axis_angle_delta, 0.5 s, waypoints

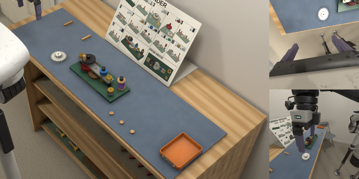R 544 280 254, 0 0 -100, 0 -100 0, 110. Base. Camera -184 -929 1235, 53 45 -72, 69 -72 5

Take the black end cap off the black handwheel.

position: 3.8 -8.7 -2.8; gripper: 6.1
base: 0.0 0.0 0.0
